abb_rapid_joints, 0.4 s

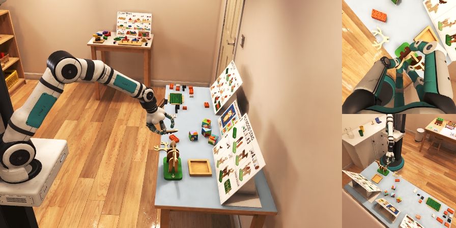R joints -40 33 94 -11 31 138, 589 414 198, 36 17 -92, 4 -98 -17, 7, tips 0 -7 146, 48 -16 147, 7 12 150, -7 12 150, -48 -16 147. Torso joints 644. Base. Camera 629 -807 1048, 0 85 -52, 100 3 5
MoveAbsJ [-40.0,32.6,93.6,-10.6,31.3,137.8], vmax, fine, tool0;
g_MoveTo 6.8;
Set_thumb [0.0,-6.7,145.9];
Set_index [48.5,-15.9,146.7];
Set_middle [7.1,11.9,150.3];
Set_ring [-6.9,11.8,150.1];
Set_little [-48.4,-15.8,146.8];
Set_torso [644.4];
Set_base [0.0,0.0,0.0];

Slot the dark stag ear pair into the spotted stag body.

MoveAbsJ [-35.8,31.6,89.6,-20.6,48.0,135.0], vmax, fine, tool0;
g_MoveTo 0.0;
Set_thumb [0.0,4.3,139.1];
Set_index [48.1,-15.5,146.7];
Set_middle [3.3,1.9,145.6];
Set_ring [-2.6,2.5,145.4];
Set_little [-48.2,-16.2,146.8];
